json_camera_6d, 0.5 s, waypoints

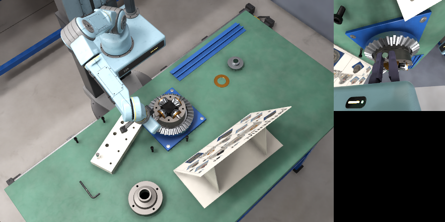R -66 39 1540, 32 24 92, -66 -64 39, 13. Base. Camera 1453, -4 -49 -87
{"arm": {"position": [-0.066, 0.039, 1.540], "rotation": [-0.682, 0.729, 0.050, -0.658, -0.642, 0.393], "gripper": 0.013}, "base": [0.000, 0.000, 0.000]}

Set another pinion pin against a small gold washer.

{"arm": {"position": [-0.063, 0.037, 1.542], "rotation": [-0.683, 0.729, 0.051, -0.658, -0.643, 0.393], "gripper": 0.009}, "base": [0.000, 0.000, 0.000]}
